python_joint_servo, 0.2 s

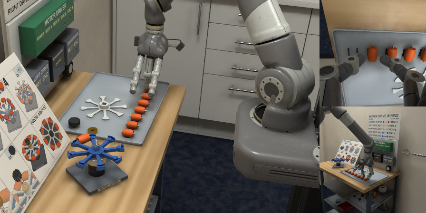R joints 34 30 -9 107 -3 55 -151, 457 -325 850, 1 8 -100, 6 99 8, 28, tips 0 -27 176, 30 124 157, 0 25 178, -30 125 157. Torso joints 680. Camera 221 1160 1640, 12 -85 -51, -99 -16 5
arm.servo_j([0.597, 0.524, -0.155, 1.859, -0.059, 0.964, -2.635])
arm.gripper.move(0.028)
arm.move_thumb(0.000, -0.027, 0.176)
arm.move_index(0.030, 0.124, 0.157)
arm.move_middle(0.000, 0.025, 0.178)
arm.move_ring(-0.030, 0.125, 0.157)
torso.move(0.680)

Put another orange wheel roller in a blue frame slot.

arm.servo_j([0.604, 0.546, -0.147, 1.867, -0.039, 0.925, -2.633])
arm.gripper.move(0.029)
arm.move_middle(0.000, 0.024, 0.178)
arm.move_ring(-0.030, 0.126, 0.156)
